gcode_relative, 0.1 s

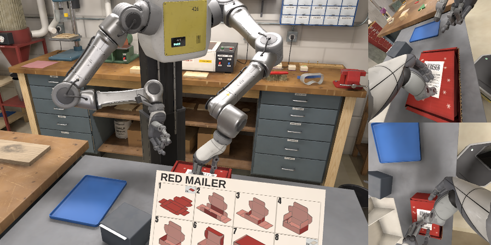R 371 -261 990, 94 -1 -35, -35 -19 -92, 26, tips 14 21 134, 17 80 135, 7 47 80, -11 44 71. L 519 -173 925, -6 20 -98, 24 95 18, 22, tips 16 -32 134, 25 -70 136, 7 -70 135, -11 -71 132. Base. Camera 1245 -740 1568, -76 49 -43, 54 84 -1

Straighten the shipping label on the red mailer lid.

T1 G91 G1 X0.0 Y0.0 Z0.0 A0.0 B0.0 C0.0 S26.2
T2 G91 G1 X0.4 Y-0.4 Z5.4 A0.0 B0.0 C0.0 S25.2
